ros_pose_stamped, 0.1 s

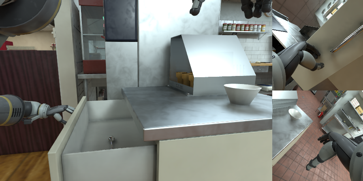R 509 27 1102, 0 0 -100, 100 0 0, 81, tips 13 -10 103, 18 89 104, 3 89 105, -11 90 102, -24 88 86. L 166 513 754, 67 0 -74, -74 0 -67, 23, tips 13 -21 105, 18 -58 105, 4 -55 104, -10 -58 102, -23 -60 92. Camera 324 -218 1028, 17 97 -19, 98 -18 -1
right_pose: {position: {x: 0.5091, y: 0.0267, z: 1.1018}, orientation: {x: -0.708, y: -0.707, z: 0.000, w: 0.000}}
right_gripper: {position: 0.0806}
right_thumb: {thumb_x: 0.0125, thumb_y: -0.0103, thumb_z: 0.1033}
right_index: {index_x: 0.0178, index_y: 0.0890, index_z: 0.1043}
right_middle: {middle_x: 0.0033, middle_y: 0.0895, middle_z: 0.1053}
right_ring: {ring_x: -0.0106, ring_y: 0.0899, ring_z: 0.1022}
right_little: {little_x: -0.0237, little_y: 0.0878, little_z: 0.0858}
left_pose: {position: {x: 0.1662, y: 0.5130, z: 0.7535}, orientation: {x: -0.660, y: 0.661, z: -0.253, w: 0.254}}
left_gripper: {position: 0.0234}
left_thumb: {thumb_x: 0.0125, thumb_y: -0.0206, thumb_z: 0.1047}
left_index: {index_x: 0.0181, index_y: -0.0580, index_z: 0.1048}
left_middle: {middle_x: 0.0038, middle_y: -0.0552, middle_z: 0.1042}
left_ring: {ring_x: -0.0104, ring_y: -0.0582, ring_z: 0.1018}
left_little: {little_x: -0.0231, little_y: -0.0600, little_z: 0.0919}

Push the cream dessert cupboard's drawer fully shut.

right_pose: {position: {x: 0.5098, y: 0.0269, z: 1.1015}, orientation: {x: -0.708, y: -0.707, z: 0.000, w: 0.000}}
left_pose: {position: {x: 0.2010, y: 0.5128, z: 0.7525}, orientation: {x: -0.659, y: 0.662, z: -0.253, w: 0.253}}
left_gripper: {position: 0.0248}
left_thumb: {thumb_x: 0.0125, thumb_y: -0.0207, thumb_z: 0.1047}
left_index: {index_x: 0.0181, index_y: -0.0579, index_z: 0.1048}
left_middle: {middle_x: 0.0034, middle_y: -0.0574, middle_z: 0.1053}
left_ring: {ring_x: -0.0103, ring_y: -0.0583, ring_z: 0.1018}
left_little: {little_x: -0.0231, little_y: -0.0597, little_z: 0.0919}
